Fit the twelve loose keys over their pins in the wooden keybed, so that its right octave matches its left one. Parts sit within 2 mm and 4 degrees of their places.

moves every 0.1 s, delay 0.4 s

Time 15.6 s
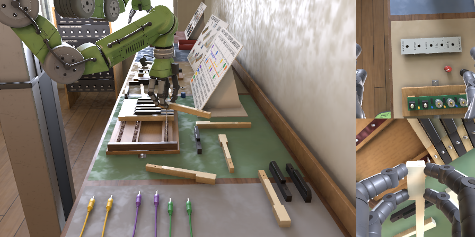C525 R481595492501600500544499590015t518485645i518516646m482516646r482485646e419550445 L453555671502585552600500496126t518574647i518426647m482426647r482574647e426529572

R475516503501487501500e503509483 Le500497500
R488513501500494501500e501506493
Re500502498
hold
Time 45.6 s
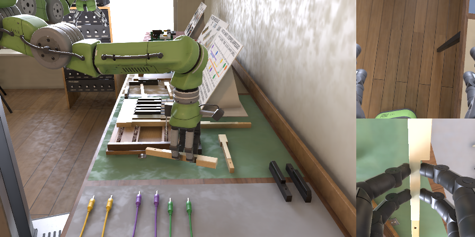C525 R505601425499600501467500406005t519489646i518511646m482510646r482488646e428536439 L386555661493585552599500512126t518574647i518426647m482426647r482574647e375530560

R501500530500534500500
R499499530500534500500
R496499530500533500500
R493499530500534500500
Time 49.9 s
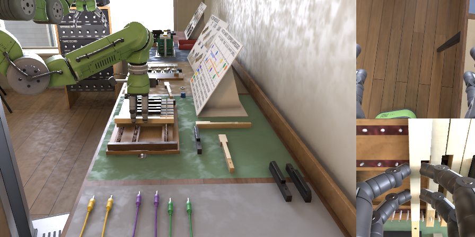C525 R467605482499600499496500600005t519489646i518511646m482510646r482488645e402557446 L386555662493585552599500512126t518574647i518426647m482426647r482574647e375530560

R499501499
hold
hold
Rt499524487i500466480m500466479r500532480
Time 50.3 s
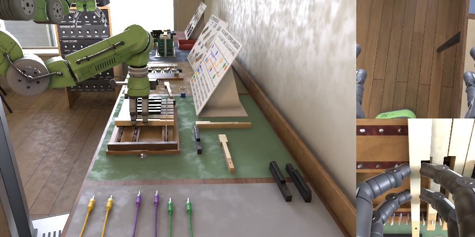C525 R467607482500600499497501600005t519489646i518511646m482510646r482488645e402558446 L386555662493585552599500512126t518574647i518426647m482426647r482574647e375530560

Rt500508497i500487495m500487495r500512495
Rt500499500i500500501m500500501r500500501
Rt500499500i500501500m500501500r500499500
Rt500499499i500501499m500501499r500499499
Rt500499499i500502499m500501499r500499499
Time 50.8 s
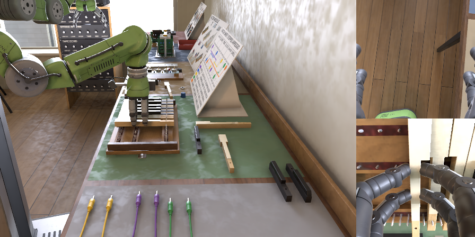C525 R467608482500600499497501600006t518489646i518511647m482510647r482488646e402558446 L386555662493585552599500512126t518574647i518426647m482426647r482574647e375530560

Rt500498499i500502499m500502499r500498499
Rt500498500
Rt500499500i500502500m500502500r500499500
Ri500502500m500502500r500500501
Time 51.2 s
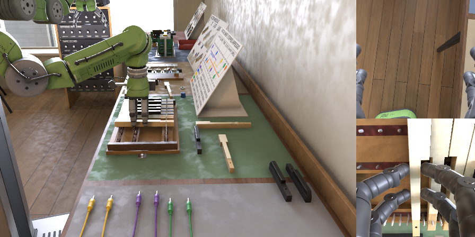C525 R467608482500600499497501600011t519486646i518513647m482513647r482485646e402558446 L386555662493585552599500512126t518574647i518426647m482426647r482574647e375530560

Rt500500501m500502500r500500501
Rt500499501r500500501
hold
R500497500 L502499499t500497500i500503500m500503500r500497500
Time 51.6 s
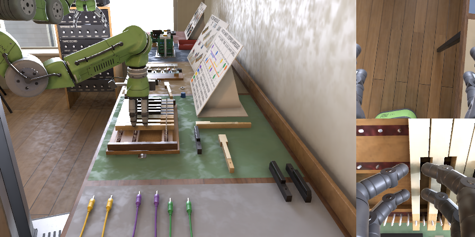C525 R467608482500600499497501600016t519484646i518516646m482515646r482484646e402558446 L386555662493585552599500512126t518574647i518426647m482426647r482574647e375530560

R505486502 L514499497499500499500t500492500i500509500m500509500r500491500e504504505
R511473505 L529500496497500498500t500488500i500512500m500512500r500488500e509509511
R523464510500499499500 L543500493496500498500t500490500i500511500m500511500r500489500e514511515
R533462513500498499500e518490510 L550501490496500498500t500492500i500511500m500511500r500489500e517506512
R539460512500496499500 L553500486496500498500t500494500i500511500m500511500r500489500
R541458507500495500500 L552498482496500498500t500495500i500511500m500511500r500489500
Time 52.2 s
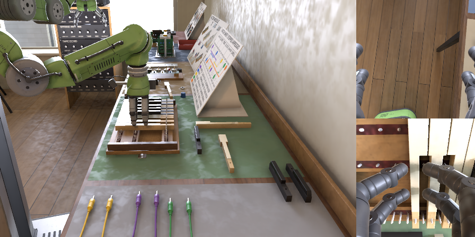C525 R468604483501600500497501600017t519484647i518516646m482516646r482484647e404556447 L390555661494586551599500512119t518568647i518433647m482433647r482567647e376532562

R541457501500493499500 L550498478497500499500t500494500i500511500m500511500r500489500
R539459494500492497500 L547499474497500499500t500493500i500511500m500511500r500489500
R539461488500490496500 L544499470497500499500t500492500i500511500m500511500r500489500
R539463481500488496500 L542498467497500499500t500491500i500512500m500512500r500488500
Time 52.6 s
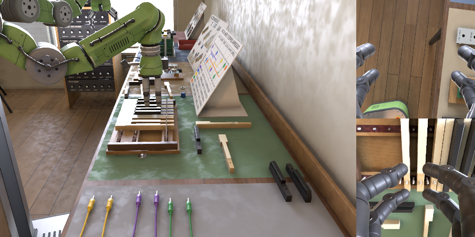C525 R482588488502600500493501600017t519484647i518516646m482516646r482484647e420547455 L410556657496589546599498512094t518557647i518447647m482447647r482553647e384532566

R538466473499485495500 L541499463498500500500t500491500i500512500m500512500r500488500
R535470465498484495500 L538499460t500491500i500512500m500512500r500488500
R531475458497483495500 L535499457499500501500t500491500i500512500m500512500r500488500
R527480453496482495500 L531500455t500488500i500506500m500506500r500494500e512502488
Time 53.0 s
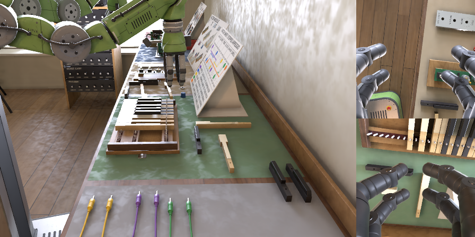C525 R500571485505600500480501598017t519484647i518516646m482516646r482484647e433535457 L430556646496590542599498513072t518548647i518460647m482460647r482540647e390530564

R521486449495481495500 L526502453t500488500i500505500m500505500r500495500e509505486
R516490446494481495500 L522505451500499500500t500488500
R511494444493481495500 L518510450500499501500t500493498i500514496m500514496r500486496
R506498443493481495500 L514516451t500498500i500501500m500501500r500499500
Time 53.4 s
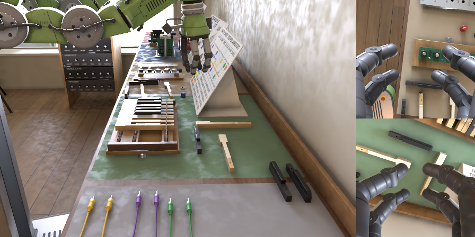C525 R514560470511599499457506590017t519484647i518516646m482516646r482484647e440527453 L446555630495591541599499513046t518536647i518474647m482474647r482526647e395530559

R502500442492481496500 L511523452501500501500t500499500
R499499442491481497500 L507529455
R494499442490482498500e488495484 L503536459502500500500
R491499443489482498500e485497485 L501540464502499500500r500501500
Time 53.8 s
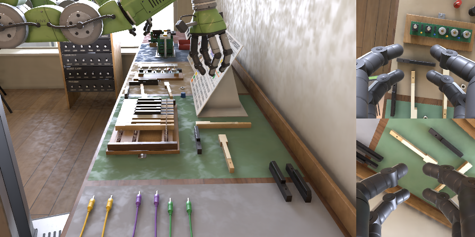C525 R522557447518598495435516574017t519484647i518516646m482516646r482484647e441526446 L456559609494591542599500514025t518523646i518482645m482482645r482518645e396533551

R487500444489482499500e486503486 L499544469e488517489
R484500445488482500500 L498547475501500500500
R481498446488482501500e489510488 L498549482e493509496
R478500447487483502500 L498551487
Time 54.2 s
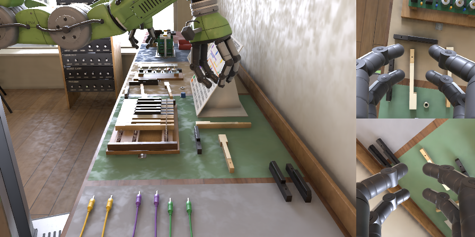C525 R521556422524596489418526552017t519484647i518516646m482516646r482484647e436526438 L459572591493589545599500514029t518523647i518478647m482478647r482522647e391540544

R475500448487483503500 L498543493500500499500
R473500449486483504500 L498533497
R470500451486483505500 L499518500
R468500453486484506500 L499506500
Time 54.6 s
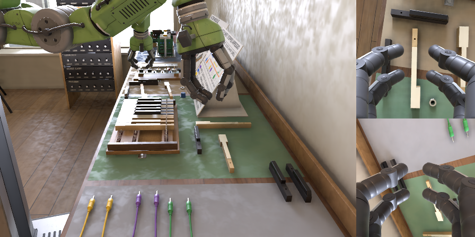C525 R515556399528594481408532523017t519484647i518516646m482516646r482484647e431529433 L459592581492588546599501515029t518523647i518478647m482478647r482522647e387546541

R466499454486484507500
R465500456486484509500
R463499458486484510500
R462500461487485510500
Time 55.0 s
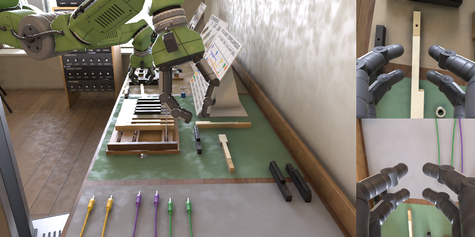C525 R504556377529591470404528494017t519484647i518516646m482516646r482484647e424531430 L458604580492588546599501515029t518523647i518478647m482478647r482522647e387549541

R466499468489488509500
R474499476491491507500
R485499487495495504500
hold
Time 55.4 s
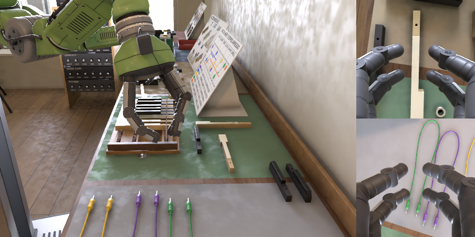C525 R490556358526588459406513467017t519484647i518516646m482516646r482484647e417532429 L458603580493588546599500515029t518523647i518478647m482478647r482522647e386549541

hold
hold
hold
hold
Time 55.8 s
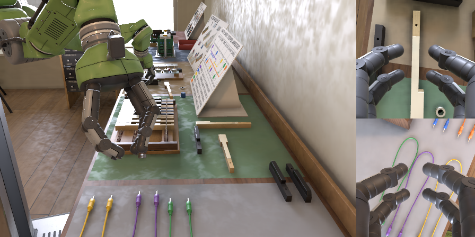C525 R481556349524585454410501456017t519484647i518516646m482516646r482484647e415533429 L458603580493588546599500515029t518523647i518478647m482478647r482522647e387549541

R498499501 L498500501
R498499502 L498500502
R498499502
hold
hold
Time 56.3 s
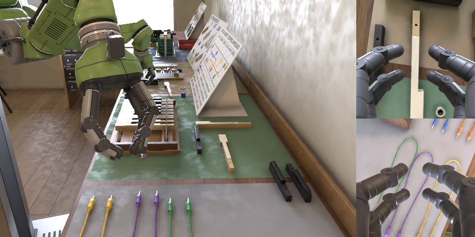C525 R481556349524585454410501456017t519484647i518516646m482516646r482484647e415533429 L458603580493588546599500515029t518523647i518478647m482478647r482522647e386549541

L499508500
L499517500
L499520501
L499518501
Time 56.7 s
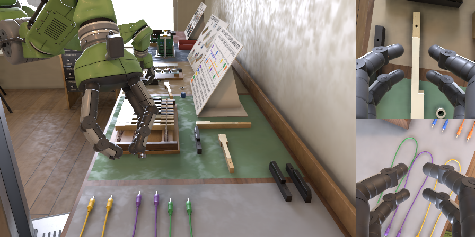C525 R481556349524585454410501456017t519484647i518516646m482516646r482484647e414533429 L458604580493588546599500515029t518523647i518478647m482478647r482522647e386549541

L499514501
L499509500
hold
hold
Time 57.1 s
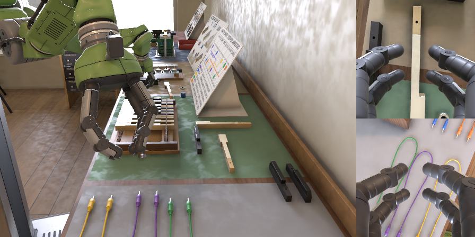C525 R481556349524585454410501456017t519484647i518516646m482516646r482484647e414533429 L458610581492588546599501515029t518523647i518478647m482478647r482522647e387551541

hold
Lt500495500i500506500m500506500r500495500
L499500501
Lt500495500i500506500m500506500r500495500
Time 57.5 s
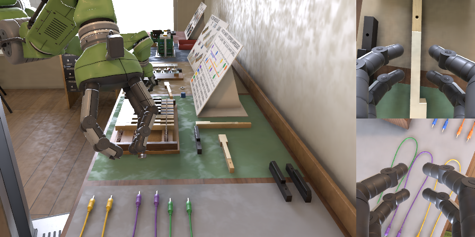C525 R481556349524585454410501456017t519484647i518516646m482516646r482484647e414533429 L458613580493588546599500515029t518523647i518478647m482478647r482522647e387552541

Lt500495500i500506500m500506500r500494500
Lt500495500i500506500m500506500r500495500
Lt500495500i500506500m500506500r500494500
Lt500495500i500506500m500506500r500494500
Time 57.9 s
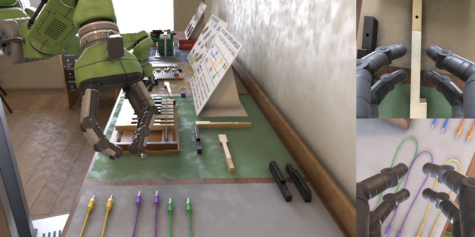C525 R481556349524585454410501456017t519484647i518516646m482516646r482484647e414533429 L458613581493588546599500515019t518518647i518483647m482483647r482518647e387552541

Lt500495500i500506499m500501499r500499499
Lt500495500i500506500r500500499
Lt500495500
L499496500t500498499i500504498m500507498r500493498
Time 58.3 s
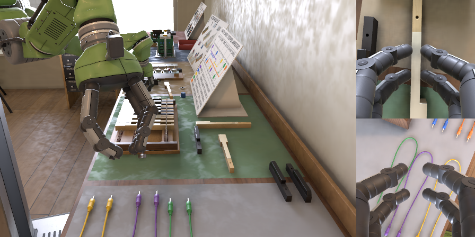C525 R481556349524585454410501456017t519484647i518516646m482516646r482484647e414533429 L458613581493588546599500515006t518511647i518490647m482488648r482513648e387552541

L499491500t500489494i500518490m500521491r500479491
L499482501t500479486i500532478m500535480r500465480
L500474501t500472481i500539469m500543469r500457470
L500475500t500473481
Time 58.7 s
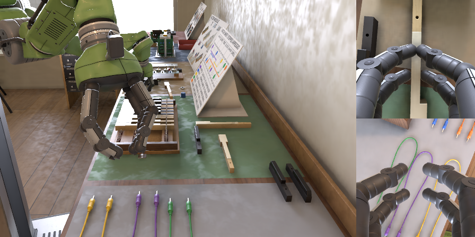C525 R481556349524585454410501456017t519484647i518516646m482516646r482484647e414533429 L458613581493588546599500515000t518507647i518494647m482488647r482514647e387552541

L499487500r500458470
Lt500474482
hold
hold
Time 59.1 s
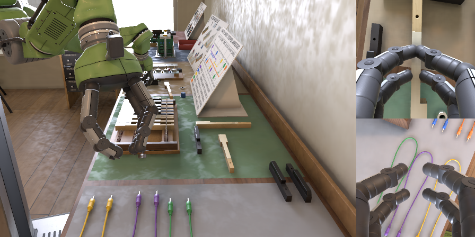C525 R481556349524585454410501456017t519484647i518516646m482516646r482484647e414533429 L458604581493588546599500515000t518505645i518496645m482490646r482512646e386550541

hold
L499484497500502500500
L500471491500505500500
L502469476499512500500
L503478462499519500500
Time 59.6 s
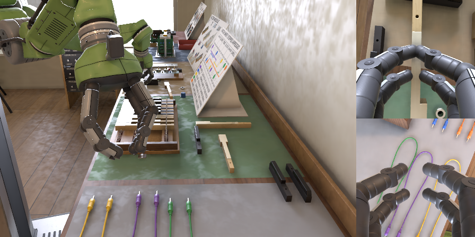C525 R481556349524585454410501456017t519484647i518516646m482516646r482484647e414533429 L458604581493588546599500515000t518505645i518496645m482490646r482512646e387549541

L505488452499523500500
L506496448498525500500
L506500447498526501500
L506501447498526501500
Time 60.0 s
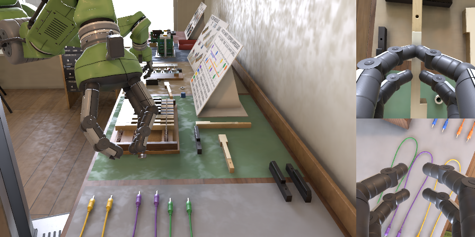C525 R481556349524585454410501456017t519484647i518516646m482516646r482484647e414533429 L459594574499589546600500503000t518505645i518496645m482490646r482512646e383546539

L507501448498526500500
L507501448498526500500
L507501447498525501500
L507500446498525501500
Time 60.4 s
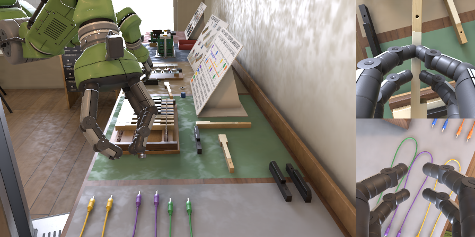C525 R481556349523585454410501457017t519484647i518516646m482516646r482484647e414533429 L462592552514589543595501467000t518505645i518496645m482490646r482512646e378546537

L507500447498526501500
L505499447498526501500
L505499447498526501500
L505500447498525501500
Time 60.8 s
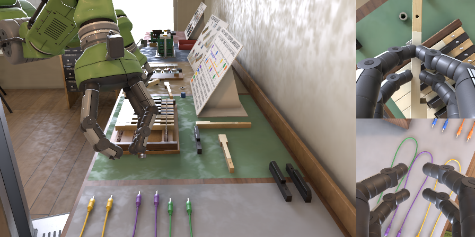C525 R481556349524585454410501456017t519484647i518516646m482516646r482484647e414533429 L466592530527590534577501436000t518505645i518496645m482490646r482512646e378547536

L506500448498525501500
L506499448498525501500
L506501447498525501500
L505505450498524501500e513497486
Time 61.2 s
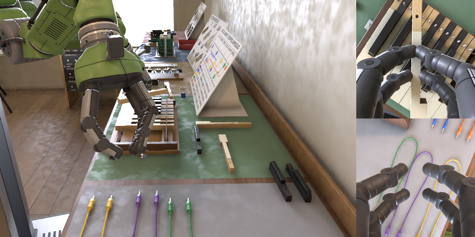C525 R481556349524585454410501456017t519484647i518516646m482516646r482484647e414533429 L468592508535591521549501413000t518505645i518496645m482490646r482512646e381547532

L503513464499518500500e508499490
L501519481499510500500
L499515493
hold
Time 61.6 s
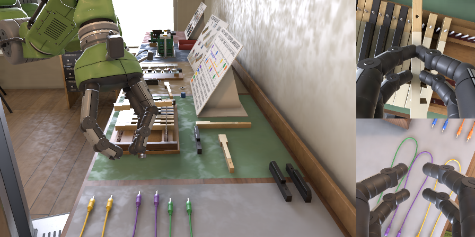C525 R481556349524585454410501456017t519484647i518516646m482516646r482484647e414533429 L471593486539592507516501401000t518505645i518496645m482490646r482512646e387546526

hold
hold
L500502500499500501500
L501504499499500502500
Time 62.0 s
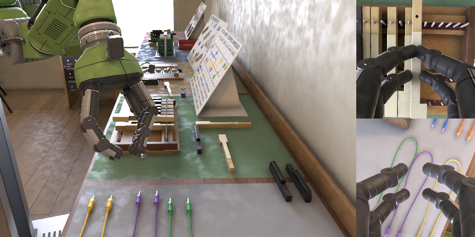C525 R481556349524585454410501456017t519484647i518516646m482516646r482484647e414533429 L472599478539592502503501400000t518505645i518496645m482490646r482512646e388547525

L501506500
L500505501
L498504502
L498502503500500500500
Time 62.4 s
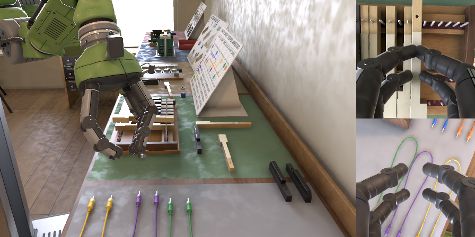C525 R481556349524585454410501456017t519484647i518516646m482516646r482484647e414533429 L472599478538593501503500400000t518505645i518496645m482490646r482512646e388547524

L498502502
L498502500
L499504499
L499505500
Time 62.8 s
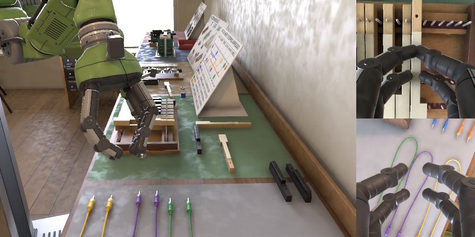C525 R481556349524585454410501456017t519484647i518516646m482516646r482484647e414533429 L472601478537593501503499400000t518505645i518496645m482490646r482512646e388548525

L499504501500501499500
L499503502500501498500
L499502502500501498500
hold
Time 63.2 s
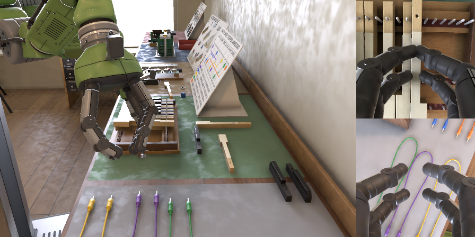C525 R481556349524585454410501456017t519484647i518516646m482516646r482484647e414533429 L472603478537593501503500400000t518505645i518496645m482490646r482512646e389548524

L499500500
hold
Li500538470m500541470
Lt500482489i500528480m500532480r500467480
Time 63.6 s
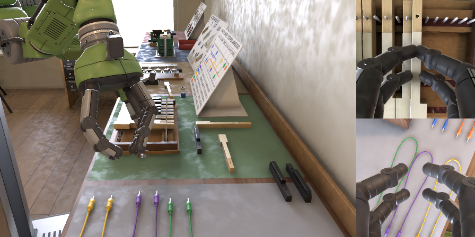C525 R481556349524585454410501456017t519484647i518516646m482516646r482484647e414533429 L472604479539592501502500400000t518505645i518496645m482490646r482512646e388549525

Lt500498498i500507495m500512494r500487494
Lt500510502i500490501m500496500r500503500
Lt500510501i500488501m500493500r500505500
Lt500508502i500489502m500493501r500504500
